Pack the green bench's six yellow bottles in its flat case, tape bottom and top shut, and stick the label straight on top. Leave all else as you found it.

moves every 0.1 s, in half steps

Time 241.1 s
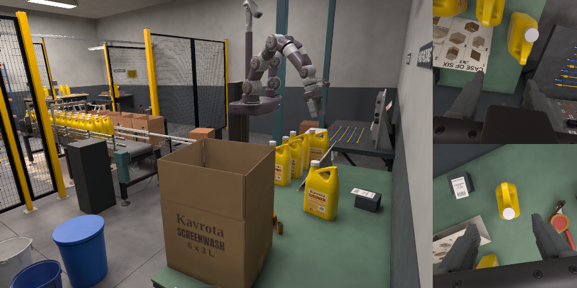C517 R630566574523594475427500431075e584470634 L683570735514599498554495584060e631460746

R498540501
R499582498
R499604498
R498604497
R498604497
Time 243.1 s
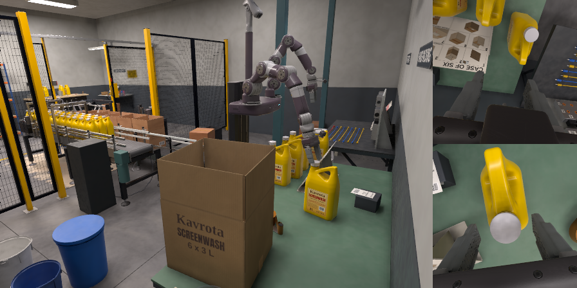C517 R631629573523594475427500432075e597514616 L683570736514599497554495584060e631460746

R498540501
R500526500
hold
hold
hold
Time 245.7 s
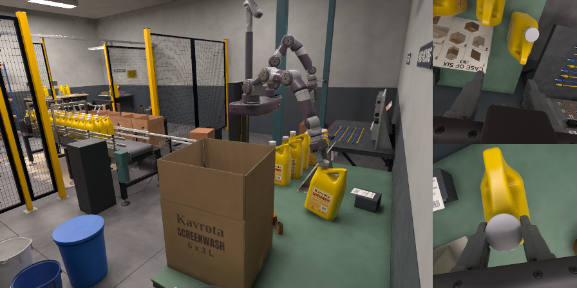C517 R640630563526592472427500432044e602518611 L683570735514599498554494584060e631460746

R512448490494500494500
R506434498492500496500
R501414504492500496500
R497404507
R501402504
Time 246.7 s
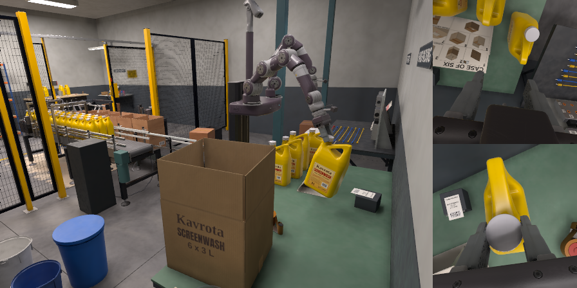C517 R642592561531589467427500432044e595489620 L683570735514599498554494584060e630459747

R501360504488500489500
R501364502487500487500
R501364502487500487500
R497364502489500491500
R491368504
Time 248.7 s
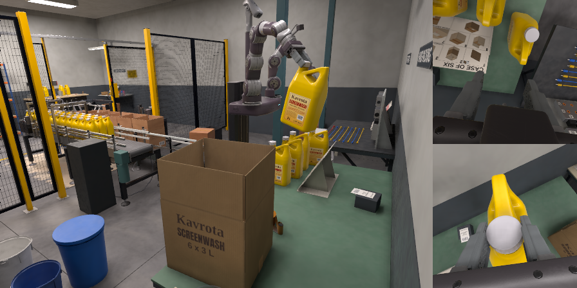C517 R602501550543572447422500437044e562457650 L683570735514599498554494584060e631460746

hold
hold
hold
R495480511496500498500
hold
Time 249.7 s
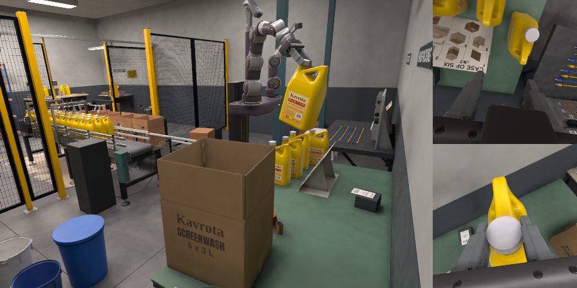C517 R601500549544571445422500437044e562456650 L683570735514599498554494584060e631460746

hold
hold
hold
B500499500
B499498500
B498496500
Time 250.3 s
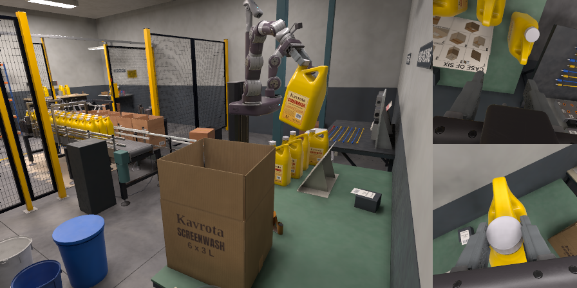C517 R601500549544571445422500437044e561456650 L683570735514599498554494584060e630460746

B498494500
B498493500
B497492500
B497491500
B497491500
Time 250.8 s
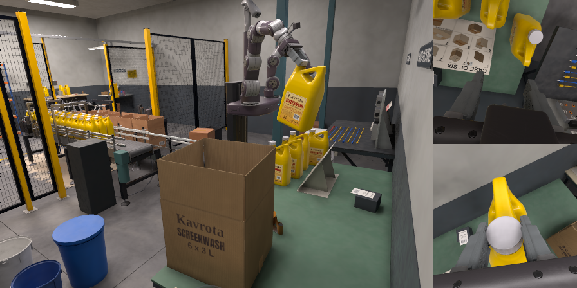C517 R598500547544571445422500437044e558456648 L679570732514599498554494584060e627460744

B496491500
B496490500
B497490500
B497490500
B496491500
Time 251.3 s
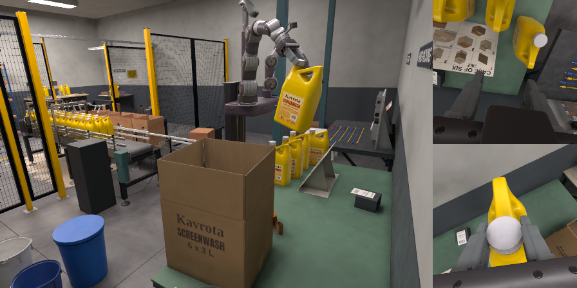C517 R594500544544571446422500437044e554456644 L675570729514599498554494584060e623460741

B497491500
B497492500
B498494500
R497480514 B498495500
B499496500
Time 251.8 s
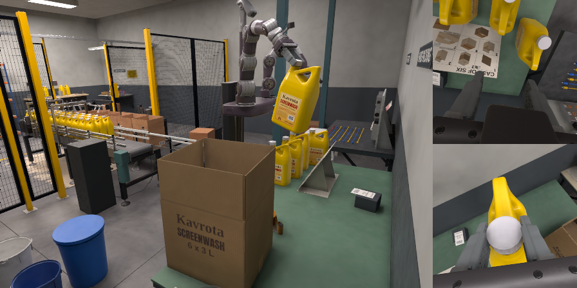C517 R590500541544571445422500437044e551456642 L672570727514599498554494584060e620460738

hold
hold
B499499500
B499497500
B498496500
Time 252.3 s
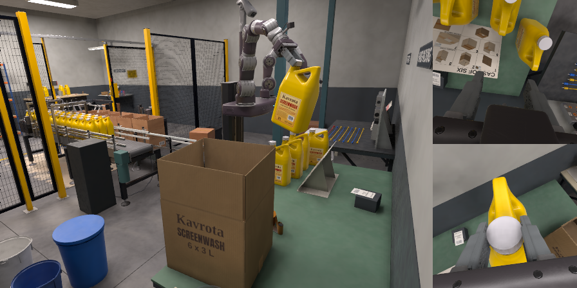C517 R590500541544571445422500437044e550456642 L671571726514599498554495584060e619460738

B498495500
B498493500
B498492500
B497491500
B496491500
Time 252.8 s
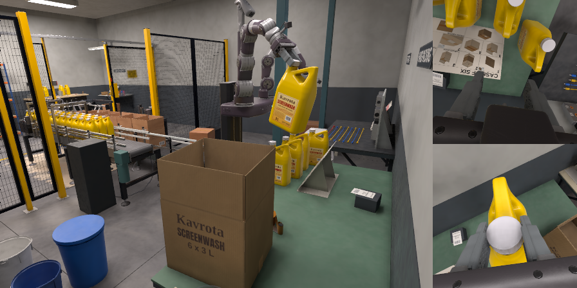C517 R586501538544571446422500437044e547456639 L668570723514599498554494584060e616460735

B496490500
B496490500
B497490500
B497491500
B497491500
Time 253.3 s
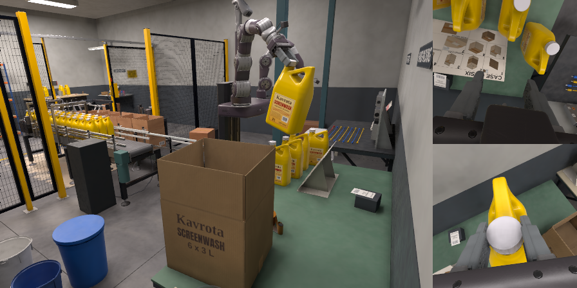C517 R582500535544571446422500437044e542456636 L663570720514599498554494584060e612460732

B497492500
B497493500
B498494500
B498495500
B499497500
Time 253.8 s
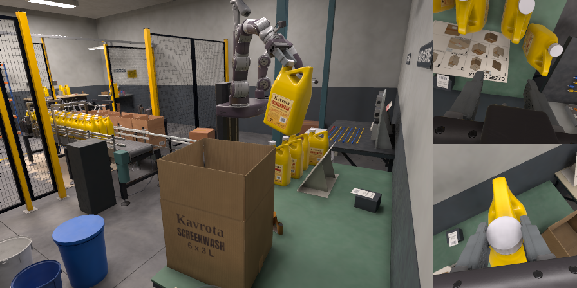C517 R579500533544571445422500437044e539456634 L660570718514599498554494584060e608460730

hold
B500499500
B499498500
B499497500
B498495500
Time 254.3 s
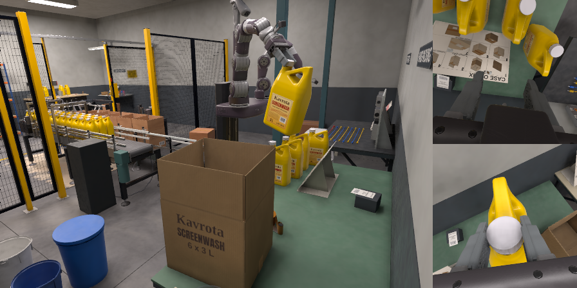C517 R579500532545571446422501437044e538456633 L660571718514599498554495584060e608460729

B498494500
B497493500
B497492500
B497491501
B497490501
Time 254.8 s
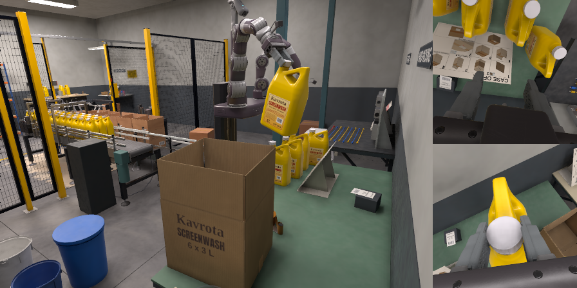C517 R575500530544571445422500437044e535456631 L656570715514599498554494584060e604460727

B496490500
B496490500
B496490500
B497490500
B497491500
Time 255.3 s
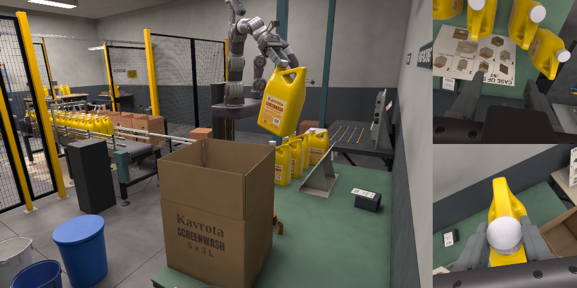C517 R570500526544571445422500437044e531456627 L652570712514599498554494584060e600460724

B497493500
B498494500
B498495500
B499496500
hold
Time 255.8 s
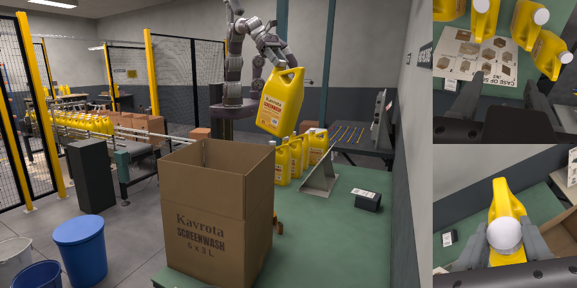C517 R568500525544571445422500437044e528456626 L649570710514599498554494584060e597460722

hold
B499499500
B499497500
B498495500
B498494500
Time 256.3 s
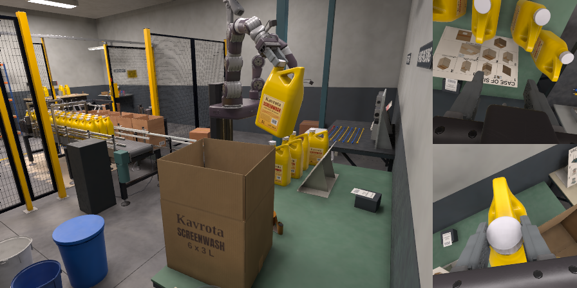C517 R568500524545571446422501437044e527456625 L648570709514599498554495584060e596460721

B497493500
B497492500
B497491500
B497491500
B496490500
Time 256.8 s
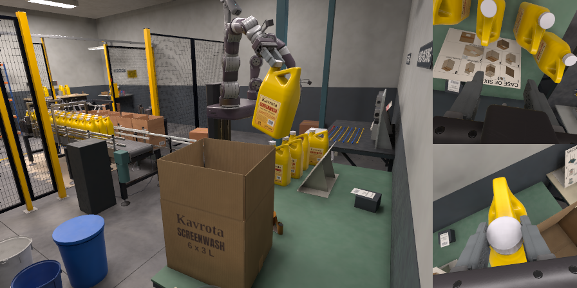C517 R563500521544571445422500437044e523456622 L644570706514599498554494584060e593460718

B496490500
B497490500
B497491500
B497491500
B497492500
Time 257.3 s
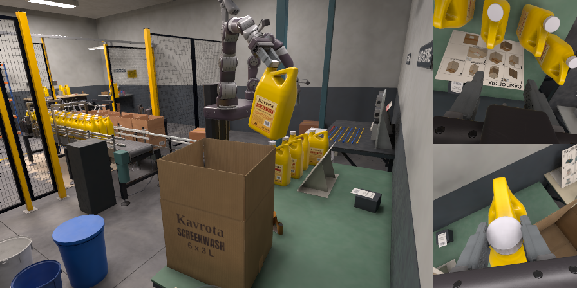C517 R559501518544571446422500437044e519456619 L640570703514599498554494584060e588460715

B498494500
B498495500
hold
B499498500
hold
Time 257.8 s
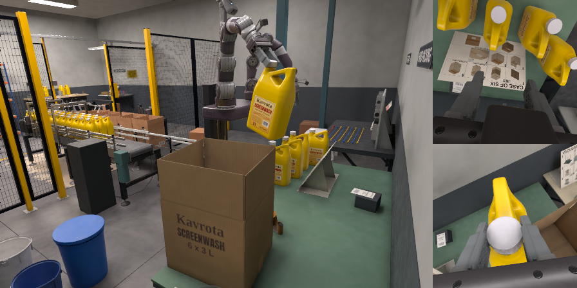C517 R557500516544571446422500437044e517456617 L638570702514599498554494584060e586460713

B499498500
B499497500
B499496500
B498494500
B497493500
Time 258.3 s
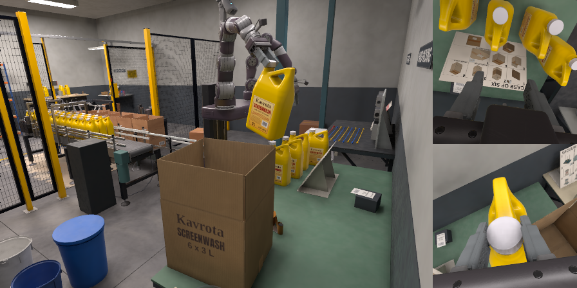C517 R556500515544571446422500437044e516456616 L637570701514599498554494584060e585460712

B497492500
B497491500
B497490500
B496490500
B496490500
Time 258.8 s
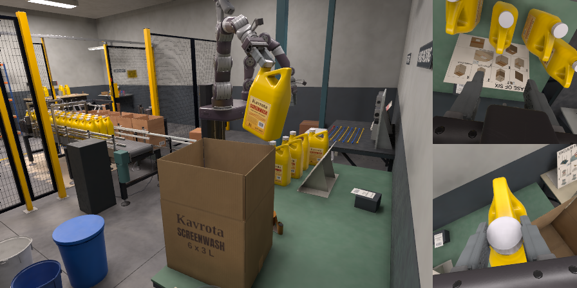C517 R552500512544571446422500437044e512456613 L633570698514599498554494584060e581460709

B497490500
B497491500
B497492500
B497492500
B497493500
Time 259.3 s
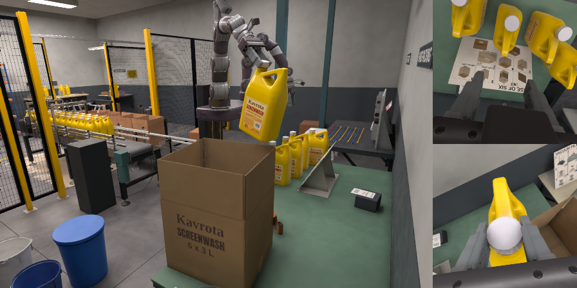C517 R548500509544571445422500437044e508456610 L629570695514599498554494584060e577460706

B498494500
B499496500
B499497500
hold
hold
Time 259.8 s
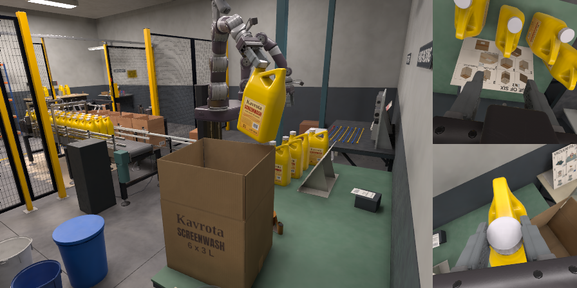C517 R546501508544571445422500437044e506456609 L627570693514599498554494584060e575460705

B499498500
B499497500
B498495500
B498494500
B497492500
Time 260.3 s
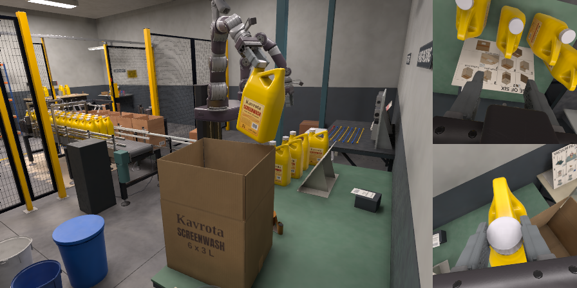C517 R544500507544571446422501437044e504456607 L625570692514599498554494584060e573460704

B497491500
B497491500
B497491500
B496490500
B496490501
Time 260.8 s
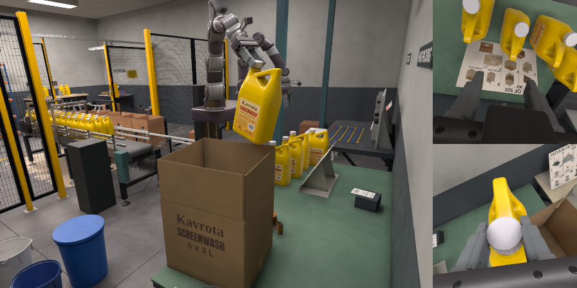C517 R540500504544571445422500437044e500456605 L621570689514599498554494584060e569460701

B496490500
B497490500
B497491500
B497492500
B498493500
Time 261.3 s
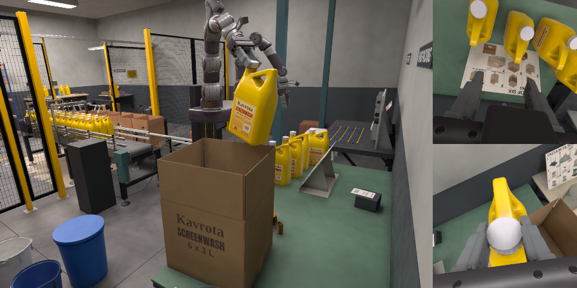C517 R536501500544571446422500437044e496456601 L617570686514599498554494584060e565460698

B498495500
B498496500
hold
hold
B500499500
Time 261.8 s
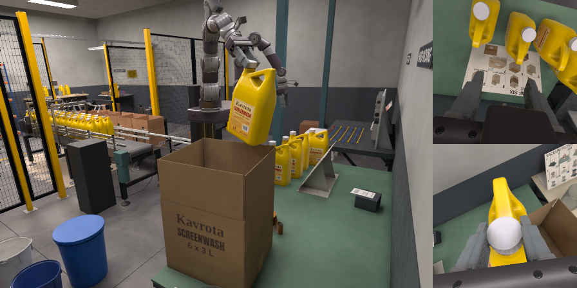C517 R534500500545571446422500437044e494456600 L615570685514599498554494584060e564460697

B499498500
B499496500
B498495500
B498493500
B497492500
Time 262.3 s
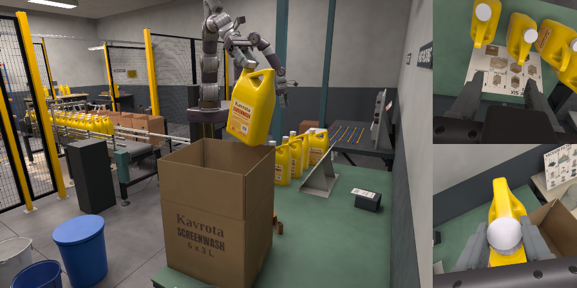C517 R533501498545571446422500437044e493456599 L614570684514599498554494584060e562460695

B497492500
B497491500
B497490500
B496490500
B496490500
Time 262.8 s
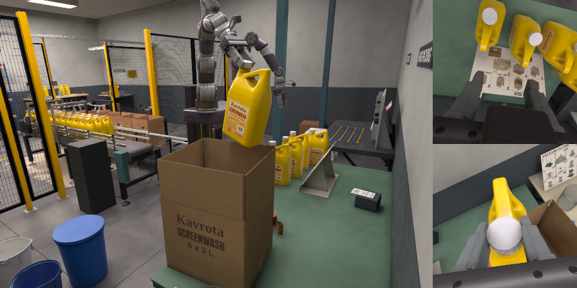C517 R529500495545571446422500437044e489456596 L610570681514599498554494584060e558460692

B497490500
B497491500
B497492500
B497493500
B498494500
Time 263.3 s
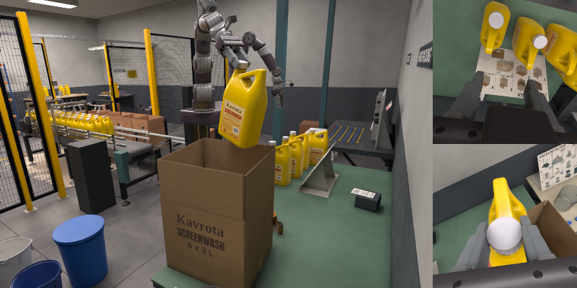C517 R525500492544571445422500437044e485456593 L606570677514599498554494584060e554460689

B498495500
hold
B499498500
hold
B500498500
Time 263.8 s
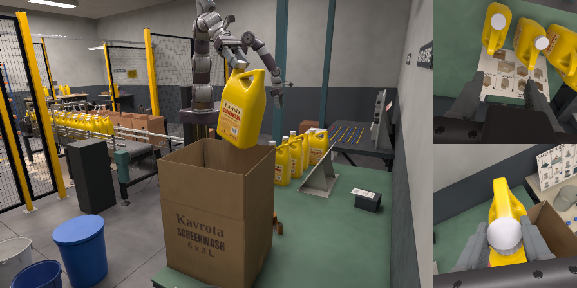C517 R523500491544571445422500437044e483456592 L604570677514599498554494584060e552460688

B499497500
B498496500
B498494500
B498493500
B497492500
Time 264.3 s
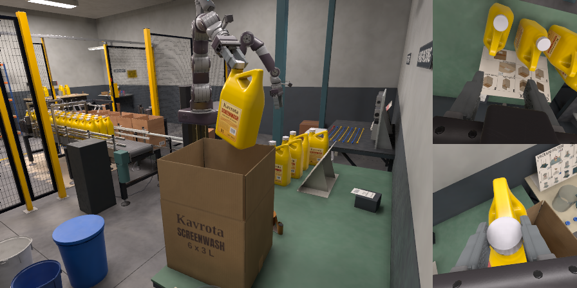C517 R521500490545571446422500437044e481456590 L602570675514599498554494584060e550460686

B496491500
B496490500
B497490500
B497490500
B496490501
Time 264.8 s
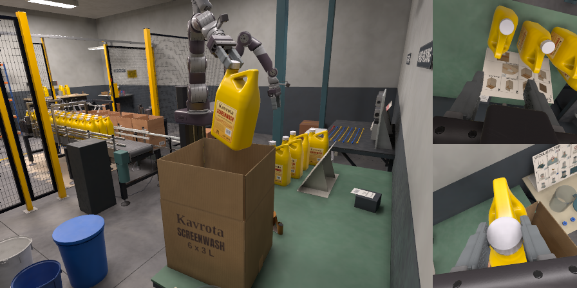C517 R517500486544571446422500437044e477456587 L598570672514599498554494584060e546460683

B496491501
B497492500
B498492499
B498493500
B498495500
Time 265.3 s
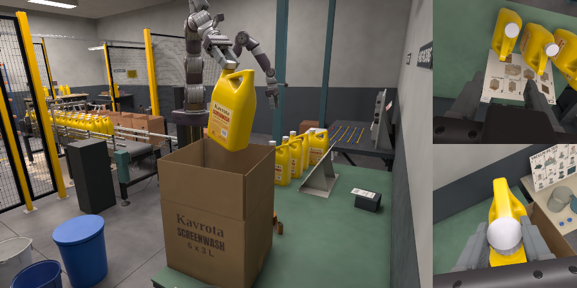C517 R513500484544571446422500437044e473456584 L594570669514599498554494584060e542460681

B498497500
B499498500
hold
B500498500
B498495500
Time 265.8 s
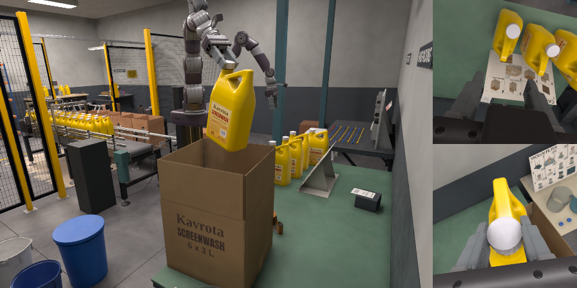C517 R513500483544571446422500437044e472456584 L593570669514599498554494584060e541460680

B497492500
B496490500
B496488500
B495486500
B495485500
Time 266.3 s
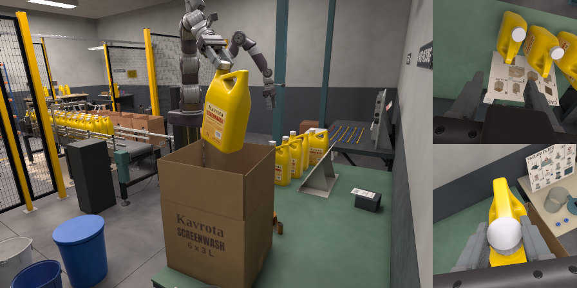C517 R507501479544571445422500437044e468456580 L588570665514599498554494584060e536460676

B495485500
B494485500
B494485500
B495486500
B496487500
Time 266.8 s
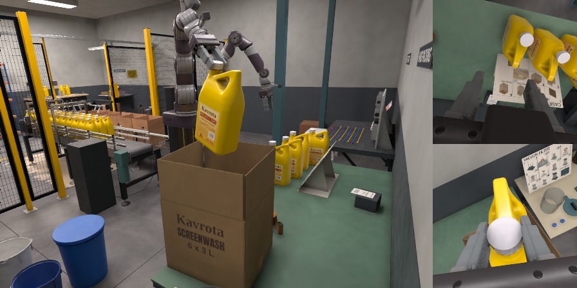C517 R501500474545571446422500437044e461456575 L582570660514599498554494584060e530460671

B496489500
B497491500
B498494500
hold
hold
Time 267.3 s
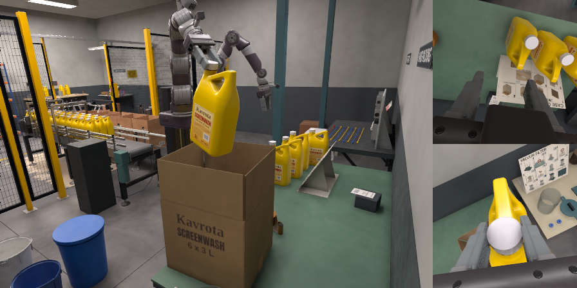C517 R498500471544571445422500437044e458456573 L578570657514599498554494584060e527460669

hold
hold
hold
hold
R493482512
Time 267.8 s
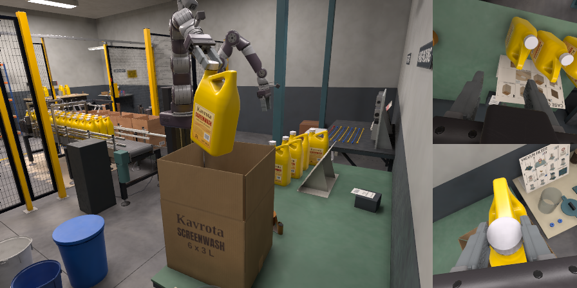C517 R498500472545571446422501437044e458456573 L579570657514599498554494584060e527460669

hold
hold
hold
hold
hold
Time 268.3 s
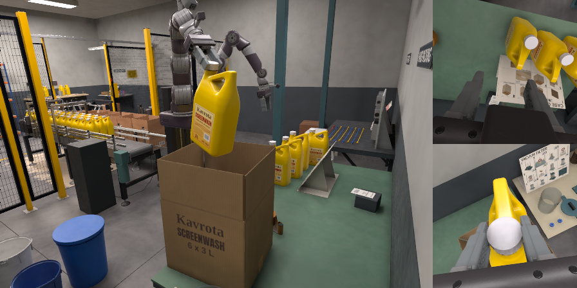C517 R498501472545571446422500437044e458456573 L579570658514599498554494584060e527460669

hold
R487492513
R480510518496498498500
R470534524497494499500
R462550525497492499500
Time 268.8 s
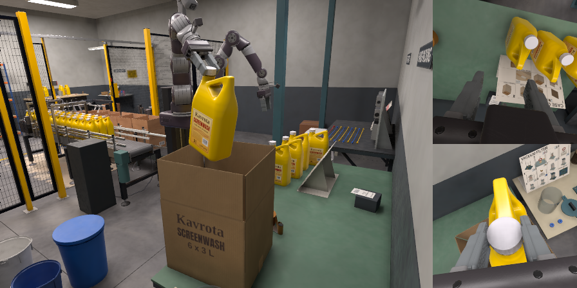C517 R495507473546570446424500435044e457456574 L579570657514599498554494584060e527460669

R460566519499486498500
R463578510499478498500
R469586501500472500500
R472588497502470503500
R473586499505472508500
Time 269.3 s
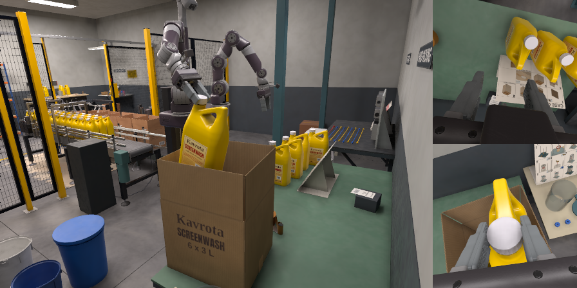C517 R487532473555572457439500421044e454461562 L578570657514599498554494584060e527460669

R473582503510474515500
R477574508514482525500
R480566513517490530500
R484556515515496531500
R487552516516500532500
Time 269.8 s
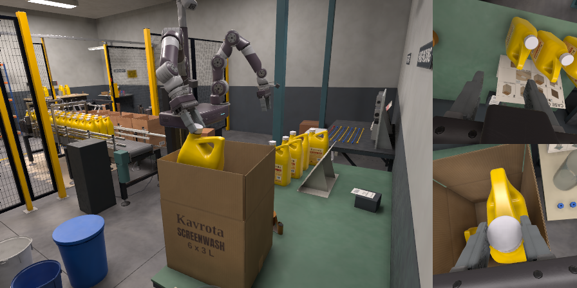C517 R482557472542587476451500413044e455470547 L578570657514599498554494584060e527460669

R490556514516500532500
R490562514515500531500
R489568512513500527500
R490570511512502526500
R492570513511502524500
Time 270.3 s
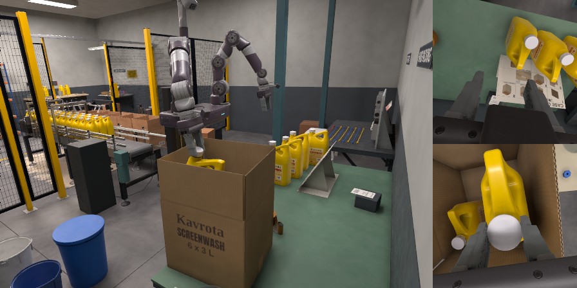C517 R480580473518598490451500413044e462481535 L579570657514599498554494584060e527460669

R492570513510500522500
R492566510509500518500
R491564508508500516500
R488554503506500513500
R484542498
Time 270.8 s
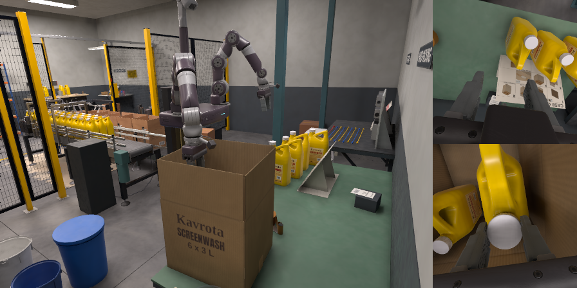C517 R478604473503600499451501413044e467498525 L579570657514599498554494584060e527460669

R478530493
R473526491498500504500
R476524492
R481522496499500503500
R487518502501500502500
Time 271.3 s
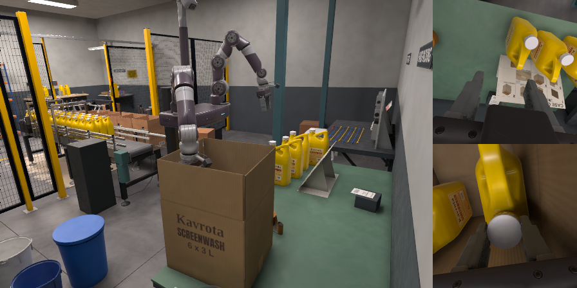C517 R472618470500600500451500413044e465510520 L578570657514599498554494584060e527460669

R485516510501500502500
R474508519503500508500
R461500528506500513500
R453492533507500514500
R449492536507500514500
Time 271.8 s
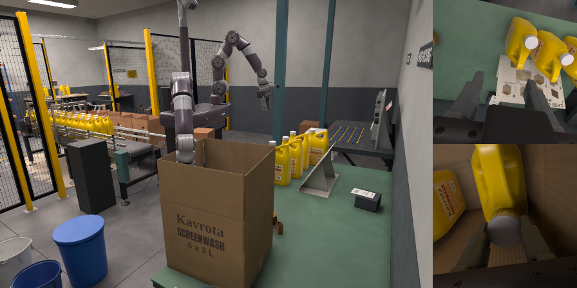C517 R465625473493600503451500413044e463515518 L579570657514599498554494584060e527460669

R451492535506500513500
R454496532507500510500
R463496527504500507500
R471492521
R482484517
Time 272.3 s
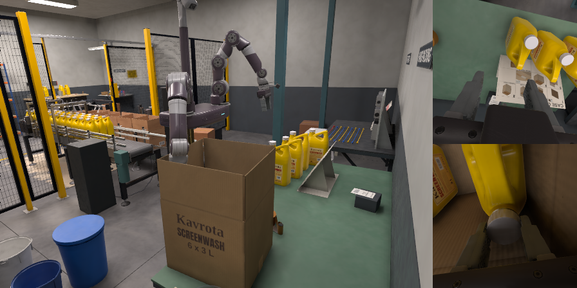C517 R455630479487599507451500413044e459516518 L579570657514599498554494584060e527460669

R490496514503500505516
R495496510
hold
hold
R501504504500500500500
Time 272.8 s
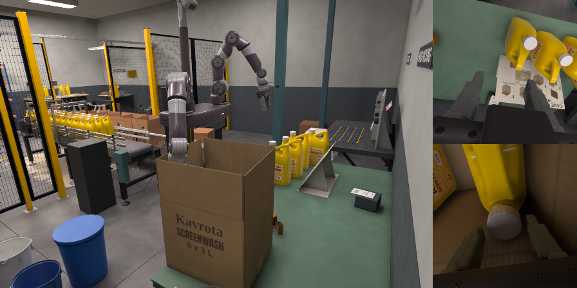C517 R453629480485598509451500413060e459518518 L578571658514599497554495584060e527460669

hold
hold
hold
hold
R510454501497500495500 L538520514496502498515
